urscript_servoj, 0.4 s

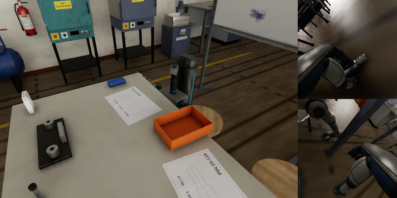R joints 139 69 88 137 85 91 -167, 342 -92 448, 0 0 -100, 83 56 0, 93, tips 15 -10 122, 21 103 119, 4 105 123, -13 105 119, -28 102 98. L joints 94 2 0 48 -20 -73 146, 612 333 15, -1 -2 -100, 23 -97 2, 52, tips 15 -14 122, 21 -81 123, 4 -81 123, -13 -82 119, -28 -83 106. Torso joints 78. Camera 1102 1032 1492, -48 -65 -59, -80 60 -2
servoj([2.4258, 1.1982, 1.5386, 2.3917, 1.4758, 1.5944, -2.9102]) # right
rq_move(0) # right
set_thumb([0.015, -0.010, 0.122]) # right
set_index([0.021, 0.103, 0.119]) # right
set_middle([0.004, 0.105, 0.123]) # right
set_ring([-0.013, 0.105, 0.119]) # right
set_little([-0.028, 0.102, 0.098]) # right
servoj([1.6383, 0.0374, -0.0075, 0.8316, -0.3568, -1.2658, 2.5409]) # left
rq_move(112) # left
set_thumb([0.015, -0.014, 0.122]) # left
set_index([0.021, -0.081, 0.123]) # left
set_middle([0.004, -0.081, 0.123]) # left
set_ring([-0.013, -0.082, 0.119]) # left
set_little([-0.028, -0.083, 0.106]) # left
set_torso([0.078])

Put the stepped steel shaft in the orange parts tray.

servoj([1.6412, 0.0378, -0.0077, 0.8342, -0.3568, -1.2647, 2.5400]) # left
rq_move(135) # left
set_thumb([0.015, -0.018, 0.122]) # left
set_index([0.021, -0.075, 0.123]) # left
set_middle([0.004, -0.077, 0.123]) # left
set_ring([-0.013, -0.077, 0.119]) # left
set_little([-0.028, -0.078, 0.107]) # left
